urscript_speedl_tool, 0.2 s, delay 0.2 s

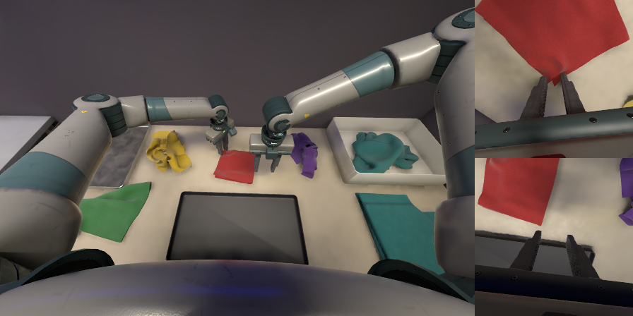R 102 549 330, 0 100 0, 100 0 -3, 50. L -70 664 502, 1 100 1, -63 1 -77, 27. Base. Camera 679, 0 82 57, 100 0 0

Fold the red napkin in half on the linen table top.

speedl(in_tool([0.000, 0.000, 0.000, 0.00, 0.00, 0.00]), a=5) # right
rq_move(156) # right
speedl(in_tool([0.000, -0.003, 0.000, 0.02, -0.01, 0.05]), a=5) # left
rq_move(203) # left
set_base([0.000, 0.000, 0.00])
